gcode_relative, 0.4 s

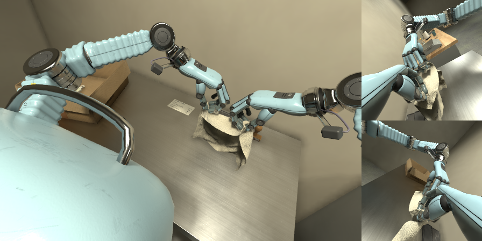R 551 -95 1126, 1 0 -100, 15 99 0, 0, tips 17 83 125, 24 98 126, 7 100 127, -11 97 123, -27 100 106. L 566 30 1126, 1 0 -100, -31 95 0, 0, tips 17 -82 124, 25 -97 126, 7 -100 126, -11 -96 123, -27 -98 106. Camera 135 -91 1462, 66 33 -68, 51 -85 9

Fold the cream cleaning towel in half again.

T1 G91 G1 X-68.1 Y8.4 Z8.3 A-0.4 B0.3 C-1.3 S0.2
T2 G91 G1 X-71.1 Y9.5 Z7.7 A0.0 B0.0 C-0.7 S0.2
